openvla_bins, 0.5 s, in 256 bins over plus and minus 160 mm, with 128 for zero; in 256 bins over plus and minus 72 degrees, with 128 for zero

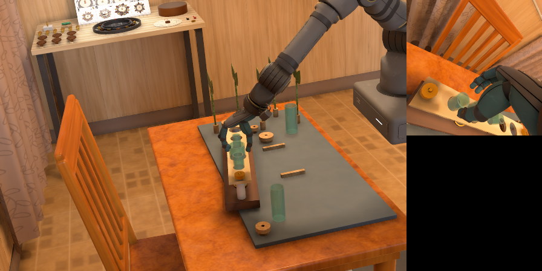R 90 31 1503, 11 90 43, -95 -4 32, 42, tips 13 12 105, 18 67 106, 3 67 105. Base. Camera 845, -11 -89 -43

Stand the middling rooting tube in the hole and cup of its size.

138 134 114 128 125 127 137 128 128 128 128 128 128 128 129 129 128 128 128
